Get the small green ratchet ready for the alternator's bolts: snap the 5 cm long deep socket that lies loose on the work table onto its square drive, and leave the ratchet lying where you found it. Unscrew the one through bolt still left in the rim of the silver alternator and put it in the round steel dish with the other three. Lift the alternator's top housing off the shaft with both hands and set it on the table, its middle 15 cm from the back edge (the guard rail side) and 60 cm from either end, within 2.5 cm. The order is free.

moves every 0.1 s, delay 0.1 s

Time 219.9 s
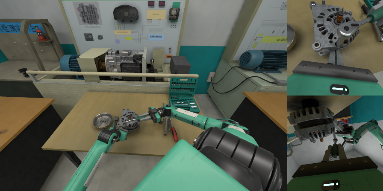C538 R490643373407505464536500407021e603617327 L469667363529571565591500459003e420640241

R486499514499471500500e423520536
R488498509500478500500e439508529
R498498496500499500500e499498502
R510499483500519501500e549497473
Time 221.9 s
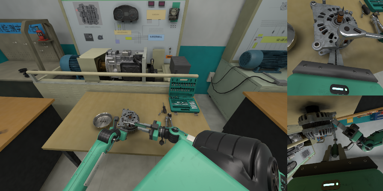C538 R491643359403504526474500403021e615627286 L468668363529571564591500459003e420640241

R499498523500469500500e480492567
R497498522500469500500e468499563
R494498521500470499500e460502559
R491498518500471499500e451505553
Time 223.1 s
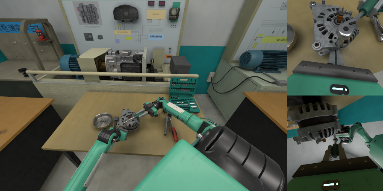C538 R488642377415505448552501415021e589626330 L469668363529571564591500459003e420640240

R506501475499529499500e542504439
R505500472500531499500
R502500471500532499500
R499500472500532500500
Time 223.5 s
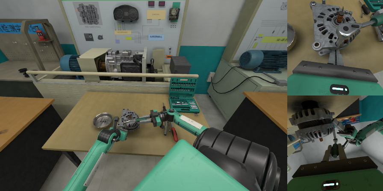C538 R491643366400505496504500400021e611628297 L469668363529571564591500459003e420640241

R496500473500532500500
R493500474500532499500
R490499475501532499500
R493498482500524500500
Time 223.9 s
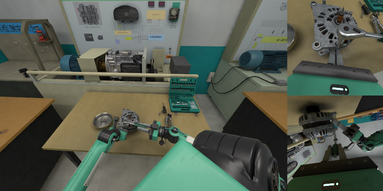C538 R490643357408505539461500408021e614629279 L468668364529571565591500459003e420640241

R501498499500499500500
R509499515500477500500
R511499523499468500500e499499534
R508499524500468500500e494500548
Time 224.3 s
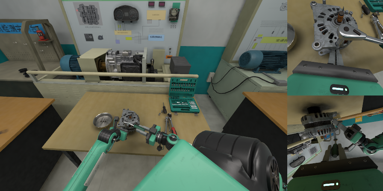C538 R490643357407505535465500406021e613630281 L469668364529571565591500459003e420640241

R503499524500469500500e491495563
R500498523500469499500e485492570
R497498523500468499500e475492572
R494498522500468500500e465493570
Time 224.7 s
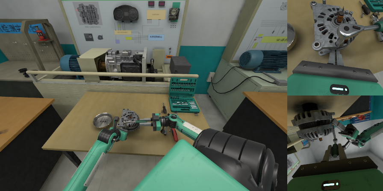C538 R491643368401505487513500401021e605628309 L469667363529571565591500459003e420640241

R492498519500470500500e457495563
R490498517500472499500e447500554
R487498514500472499500e439501548
R485499513500472500500
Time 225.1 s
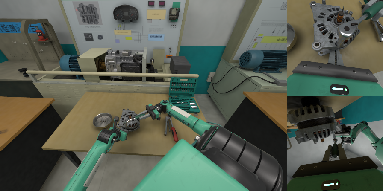C538 R489643376414505449551500414021e590627328 L469668363529571565591500459003e420640240

R492499503500487500500e472492524
R505499489500511500500e537486492
R514500479500526500500e573479473
R514499477500527500500e570471472
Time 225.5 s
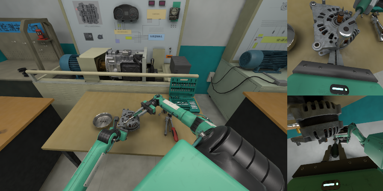C538 R487642379422505438562501422021e584623337 L470667363530571564591499459003e421640240

R509499479500526499500e556474472
R505500479500525500500e544485464
R505500477500526500500e536495456
R503500475500528500500
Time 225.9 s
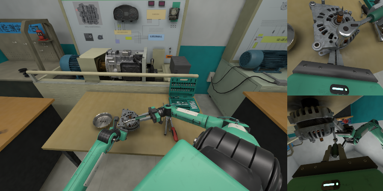C538 R490642371403505474526500403021e609613324 L469667363529571564591500459003e420640241

R501500473500530500500
R498500473500532499500
R495500474500532499500
R492500475500531500500
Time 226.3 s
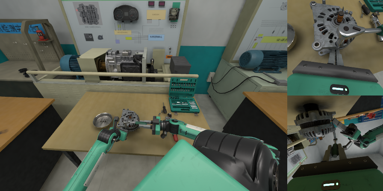C538 R491643360402505520480500402021e619618297 L469668363529571565591500459003e420640241

R489500476501531500500
R491499482500523499500
R496498492500510499500
R500499499500502500500
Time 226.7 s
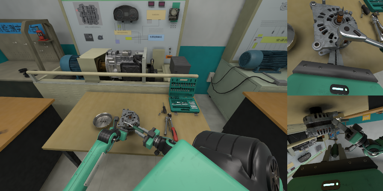C538 R488643352420506560440500420021e609634266 L469668364529571565591500459003e421640242

hold
hold
hold
hold
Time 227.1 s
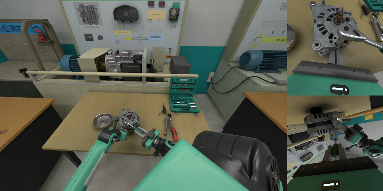C538 R488643351421506561439500421021e608635265 L469668364529571565591500459003e421640241

L500497499
L499496499
L500495499
hold
hold
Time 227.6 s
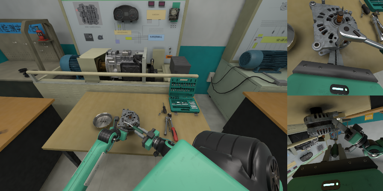C538 R488643351421506561439500421021e608635265 L469668363529571564591500459003e421639241

hold
L500497499
L500498498501500499514
L499499498501500499510
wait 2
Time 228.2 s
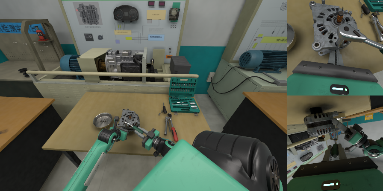C538 R488643351421506561439500421021e608635265 L469668364529571564591499459003e421640241

hold
hold
L500500498
L498499493
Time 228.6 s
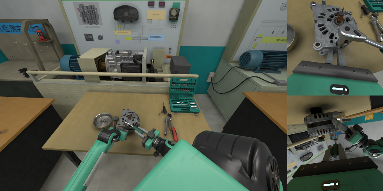C538 R488643351421506561439500421021e608635265 L469668364529570565591499459013e420640241

L496499489
L496499491
hold
hold
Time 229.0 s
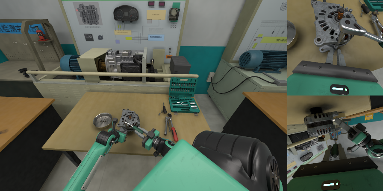C538 R488643351421506561439500421021e608635265 L467668361529570565591499459013e419641239

hold
R500495499
R500490499e505497508
R500483499e508495513
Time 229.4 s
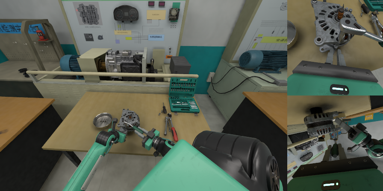C538 R488642351421506561439500421021e609634267 L467668361529571564591499459013e419641239

R500480499e509493514
R500486499501500501500e505495510
R500494498e501499503
Re499502499
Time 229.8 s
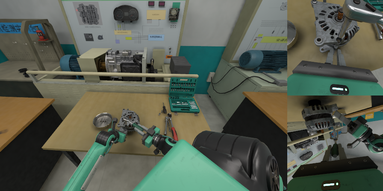C538 R488636351421506562438500421021e612631271 L467667361529570565591499459013e419641238

hold
hold
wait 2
R500499500
hold
